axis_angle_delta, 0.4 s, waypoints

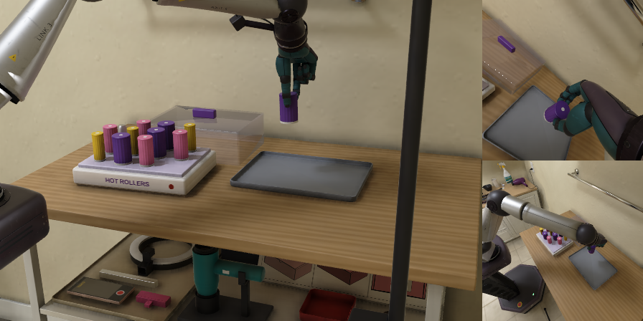R 575 -410 176, 1 0 -100, 100 5 0, 32, tips 14 22 124, 24 69 126, 6 69 125, -10 43 56, -22 42 51. Base. Camera -653 -699 488, 90 29 -34, 30 -95 -2

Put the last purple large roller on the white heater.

position: -0.9 10.1 2.9; rotation: 0.01 0.04 1.00 11.4; gripper: 1.7; thumb: 0.3 1.7 -0.4; index: -0.2 -1.1 -0.3; middle: 0.0 -0.5 -0.2; ring: 0.0 0.0 0.0; little: 0.1 -0.1 0.1
base: 0.0 0.0 0.0
